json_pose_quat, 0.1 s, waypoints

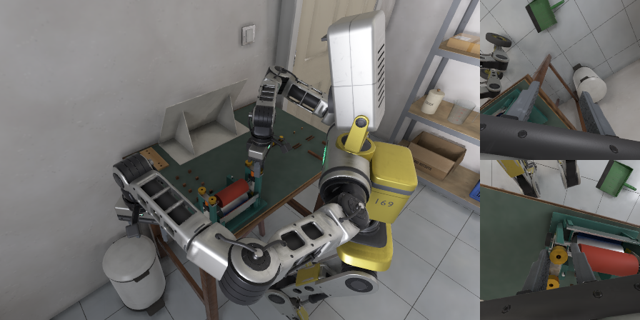R 303 14 182, 0 0 -100, 6 100 0, 31. L 480 372 221, 1 0 -100, 98 20 1, 60. Base. Camera 158 684 805, 23 -72 -65, -95 -32 2
{"right": {"position": [0.303, 0.014, 0.182], "rotation": [0.001, -0.028, -1.000, 0.000], "gripper": 0.031}, "left": {"position": [0.480, 0.372, 0.221], "rotation": [0.002, 0.633, 0.774, 0.002], "gripper": 0.060}, "base": [0.000, 0.000, 0.000]}

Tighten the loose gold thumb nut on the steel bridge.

{"right": {"position": [0.302, 0.014, 0.182], "rotation": [0.002, 0.114, -0.993, 0.001]}, "left": {"position": [0.480, 0.372, 0.220], "rotation": [0.001, 0.635, 0.773, 0.002]}, "base": [0.001, 0.000, 0.001]}
